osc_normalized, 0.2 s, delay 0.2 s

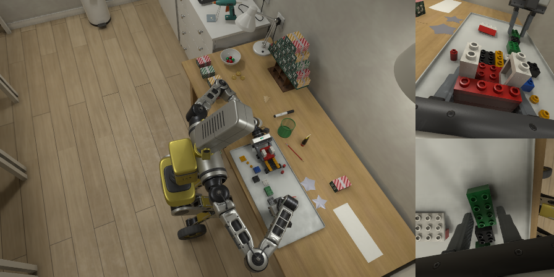R 340 -297 31, -3 14 -99, -99 -15 1, 39. L 401 -10 41, 14 -94 -31, -99 -15 0, 64. Base. Camera -115 -569 1454, 14 46 -88, 97 -24 2

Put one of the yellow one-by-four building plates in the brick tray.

[0.014, 0.046, 0.127, -0.006, -0.005, 0.001, 0.30, 0.000, 0.000, 0.000, 0.000, 0.000, 0.000, 0.03, 0.000, 0.000, 0.000]
